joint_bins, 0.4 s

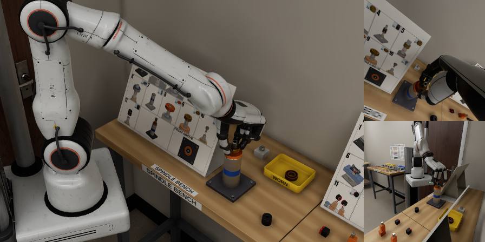R joints 16 -6 133 40 39 -90, 517 -10 157, 2 3 -100, 90 44 3, 27, tips 21 41 176, 33 89 177, 9 89 178, -14 61 79, -31 59 72. Torso joints 579. Base. Camera 23 -1036 1078, 25 76 -60, 95 -31 1

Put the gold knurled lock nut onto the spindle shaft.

109 114 142 95 79 239 22 128 128 128 128 128 128 128 127 128 128 128 128 128 128 128 128 128 128 128
